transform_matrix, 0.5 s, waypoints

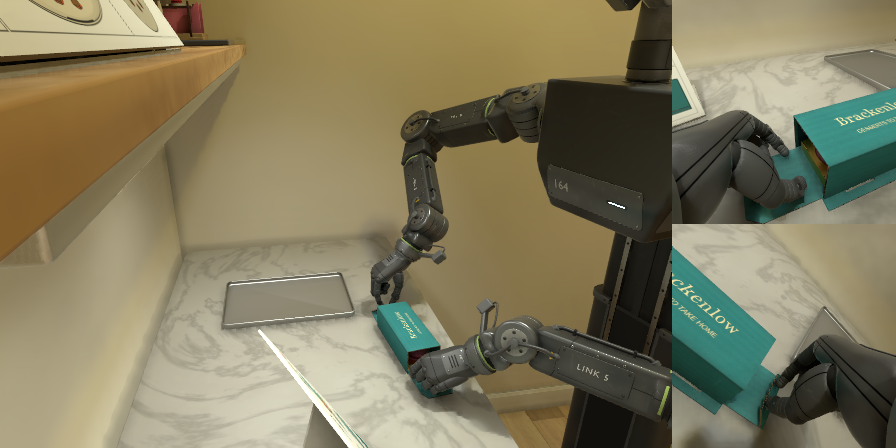R 373 -257 853, 0 0 -100, 100 -8 0, 5, tips 13 27 104, 13 52 105, 5 37 62, -8 34 55, -18 33 50. L 393 -36 832, -3 -58 -81, -100 7 -2, 16, tips 16 -20 103, 14 -61 104, 5 -37 61, -8 -34 54, -18 -33 49. Base. Camera 768 563 1408, -30 -88 -37, -94 33 -2
right matrix: 0.076 0.997 0.000 0.373 0.997 -0.076 0.001 -0.257 0.001 0.000 -1.000 0.853; gripper: 0.005; thumb: 0.013 0.027 0.104; index: 0.013 0.052 0.105; middle: 0.005 0.037 0.062; ring: -0.008 0.034 0.055; little: -0.018 0.033 0.050
left matrix: -0.066 -0.998 -0.026 0.393 -0.812 0.068 -0.579 -0.036 0.579 -0.017 -0.815 0.832; gripper: 0.016; thumb: 0.016 -0.020 0.103; index: 0.014 -0.061 0.104; middle: 0.005 -0.037 0.061; ring: -0.008 -0.034 0.054; little: -0.018 -0.033 0.049
base: 0.000 0.000 0.000

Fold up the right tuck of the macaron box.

right matrix: 0.084 0.996 0.000 0.373 0.996 -0.084 0.002 -0.259 0.002 0.000 -1.000 0.841; gripper: 0.004; thumb: 0.014 0.027 0.105
left matrix: -0.060 -0.997 -0.040 0.391 -0.819 0.072 -0.569 -0.037 0.571 -0.002 -0.821 0.821; gripper: 0.022; thumb: 0.013 -0.016 0.104; index: 0.012 -0.063 0.105; middle: 0.005 -0.037 0.060
base: 0.000 0.000 0.001
